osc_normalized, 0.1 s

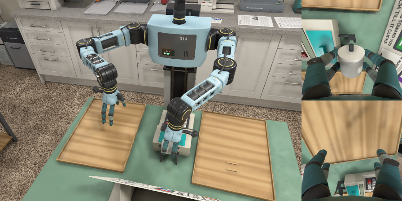R 497 -226 146, 0 0 -100, -99 13 0, 112, tips 19 -66 131, 19 66 131, -19 66 131, -19 -66 131. L 616 59 116, 0 -14 -99, 100 1 0, 51, tips 19 32 130, 19 -35 131, -19 -35 131, -19 33 131. Base. Camera 1225 159 909, -73 -20 -66, -24 97 -4

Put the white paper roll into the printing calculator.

[0.000, 0.000, 0.000, 0.000, 0.000, 0.000, -1.00, 0.000, 0.000, 0.000, 0.000, 0.000, 0.000, 0.000, 0.000, 0.000, 0.000, 0.000, 0.000, -0.003, 0.003, -0.008, 0.000, 0.000, 0.000, 0.36, 0.000, 0.000, 0.000, 0.000, 0.000, 0.000, 0.000, 0.000, 0.000, 0.000, 0.000, 0.000, 0.000, 0.000, 0.000]
